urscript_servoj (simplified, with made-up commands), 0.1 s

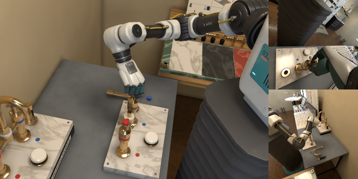R joints 1 54 120 95 -100 -73, 304 -296 192, 0 0 -100, -30 95 0, 8, tips 15 31 124, 16 64 125, 7 45 63, -10 43 56, -22 42 51. Torso joints 449. Base. Camera 619 407 938, -30 -67 -69, -94 33 8
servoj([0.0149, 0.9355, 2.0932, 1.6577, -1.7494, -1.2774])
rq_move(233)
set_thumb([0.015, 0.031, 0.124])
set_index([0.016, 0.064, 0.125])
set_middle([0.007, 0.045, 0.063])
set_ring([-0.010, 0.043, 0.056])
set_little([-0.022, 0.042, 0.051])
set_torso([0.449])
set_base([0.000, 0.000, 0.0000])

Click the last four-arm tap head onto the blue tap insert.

servoj([0.0139, 0.9341, 2.0938, 1.6564, -1.7497, -1.2777])
rq_move(224)
set_thumb([0.015, 0.028, 0.124])
set_index([0.016, 0.068, 0.125])
set_middle([0.007, 0.044, 0.063])
set_little([-0.021, 0.041, 0.051])
set_base([0.000, 0.000, 0.0002])
